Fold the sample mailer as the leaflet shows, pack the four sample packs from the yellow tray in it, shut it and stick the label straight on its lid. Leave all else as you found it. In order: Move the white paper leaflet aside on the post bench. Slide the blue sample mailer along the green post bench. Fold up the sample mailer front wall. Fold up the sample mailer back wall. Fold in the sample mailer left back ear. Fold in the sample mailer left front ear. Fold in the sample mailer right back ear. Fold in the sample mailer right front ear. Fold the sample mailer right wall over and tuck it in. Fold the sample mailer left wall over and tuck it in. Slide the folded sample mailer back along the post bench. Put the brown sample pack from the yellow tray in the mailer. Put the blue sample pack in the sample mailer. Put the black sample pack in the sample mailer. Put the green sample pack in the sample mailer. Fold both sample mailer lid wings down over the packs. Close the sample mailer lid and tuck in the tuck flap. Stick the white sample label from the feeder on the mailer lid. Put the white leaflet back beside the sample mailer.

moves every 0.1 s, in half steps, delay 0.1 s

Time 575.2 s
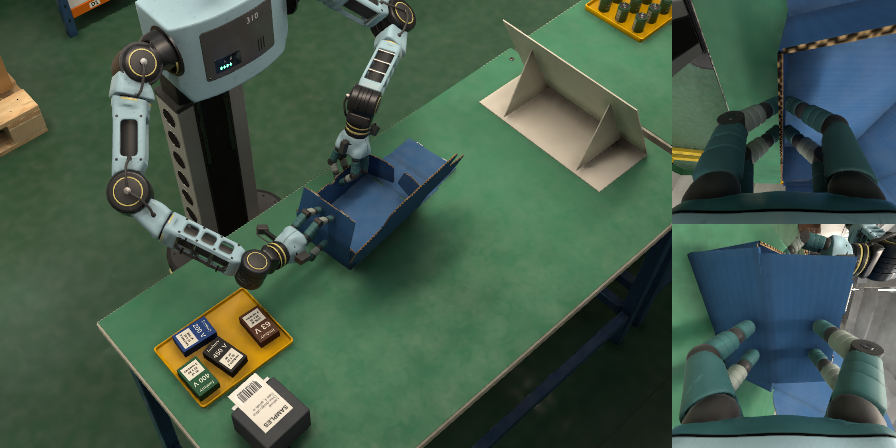C553 R484901551563528573519404521059t519462631i519538631m481537631r481462631e385858543 L499914601477594475574500433000t519506630i519493630m481493631r481505631e528864688

Rm500499500
L498500501500500500500
hold
Rm500500499 L498500501
L498502501
Rm500501500
L498504501
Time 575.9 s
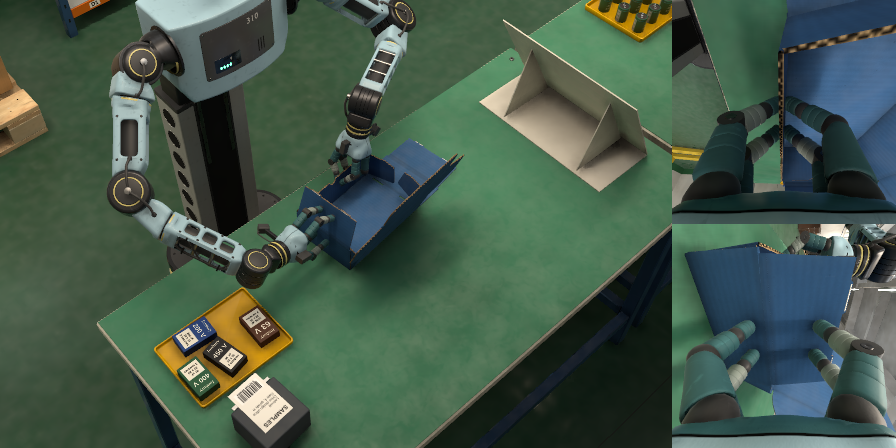C553 R484901552563528573519404521059t519462631i519538631m481537631r481462631e385858543 L499914600477594475575500433000t519506630i519494630m481493631r481505631e528864688

L498506501
hold
hold
Rm500501500
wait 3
R504500505491500508500i500500499
R506498508482500516500
R509498511476500521500
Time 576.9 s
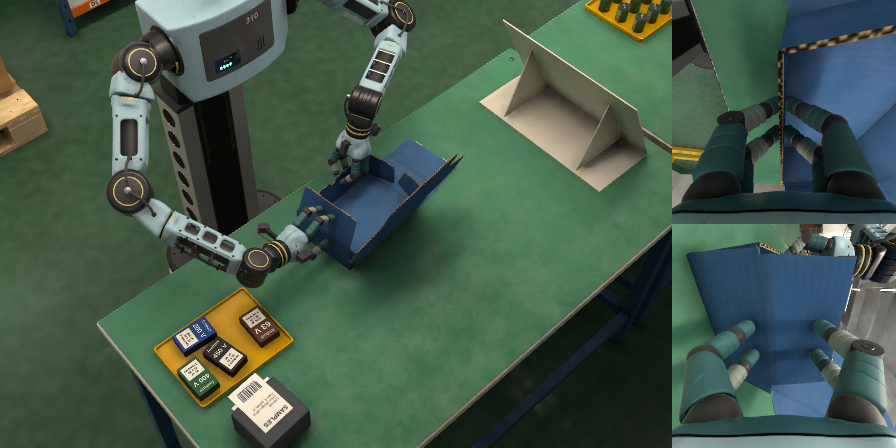C553 R485901552562533571522406525059t519462631i519538631m481538631r481462631e384857542 L499914600477594475575500433000t519506630i519494630m481493631r481505631e528864688

R508500512473500523500
R508502512473500523500i500500501
R509502513471500525500e512460480
R509504513471500525500m500499500
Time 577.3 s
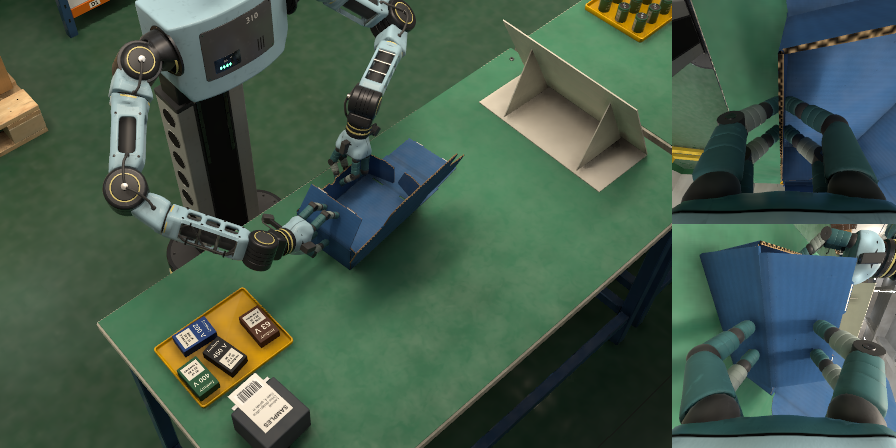C553 R486901554556552565534415539060t519462631i519538631m481539631r481462631e384851539 L499914600477594475575500433000t519506630i519494630m481493631r481505631e528864688

R508504512472500526500
R508508512472498526500
R509510511472498526500
R509512511471500525500
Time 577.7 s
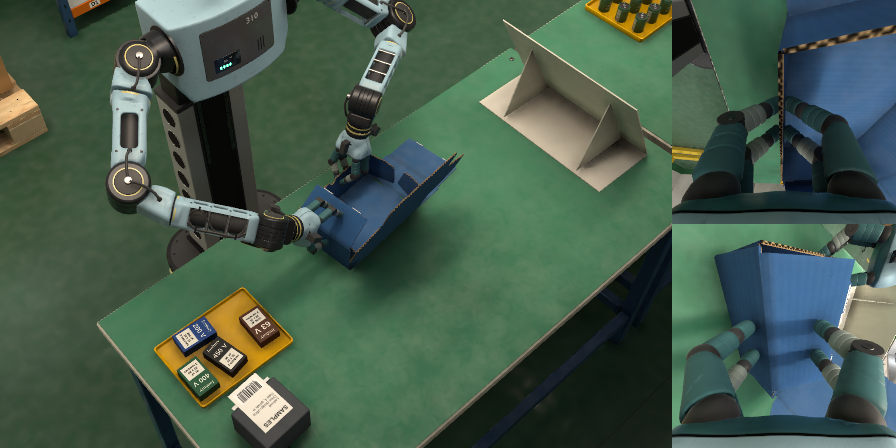C553 R487903556547569555546428552060t519462631i519539631m481538631r481462631e388845536 L499914600477594475575500433000t519506630i519494630m481493631r481505631e528864688

R509516511471500525500i500499500
R508524509471500525500e544470494
R508532509473500523500
R505528506480500517500
